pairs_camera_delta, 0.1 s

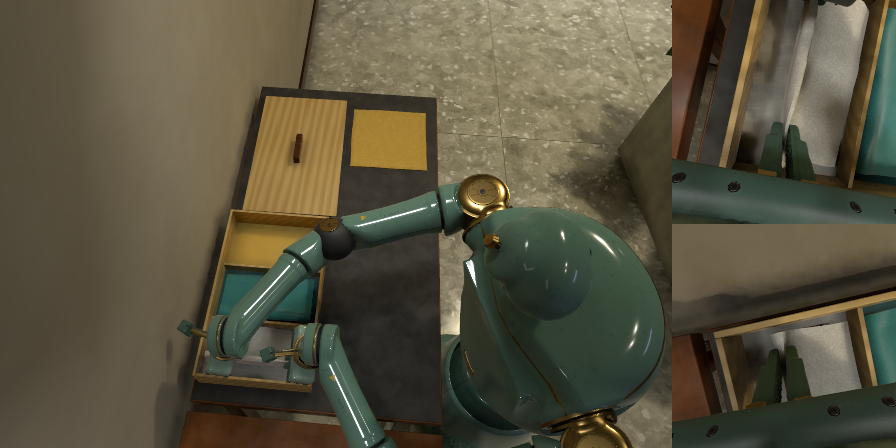R -263 295 1125, -30 40 86, 10 -89 45, 7. L -103 307 1117, -37 39 85, 9 -89 45, 6. Base. Camera 1958, 0 -51 -86

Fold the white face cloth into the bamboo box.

R: position x=+0 y=+7 z=+3 rotation rx=+0.3 ry=+0.2 rz=-0.1 grip=-1 | L: position x=-1 y=+7 z=+3 rotation rx=+0.3 ry=+0.1 rz=-0.2 grip=+1 | base forward=+0 left=+0 turn_left=+0.0
